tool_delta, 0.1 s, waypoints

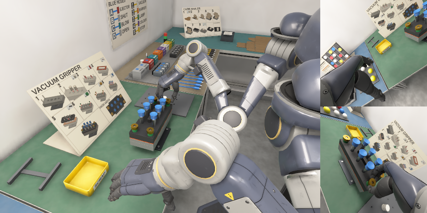R 35 474 726, 0 100 0, -98 0 -18, 19, tips 16 29 124, 24 63 125, 6 62 125, -10 42 56, -22 42 51. L -30 411 248, 0 100 0, 92 0 -40, 96, tips 15 12 123, 21 -106 124, 4 -106 125, -13 -107 122, -28 -104 102. Base. Camera 1411, 0 57 82, 100 0 0

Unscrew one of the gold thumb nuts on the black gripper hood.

R500500499500500502503t500498499i500503500m500502499r500499501l501499501 L500500500500500500500 B501501500
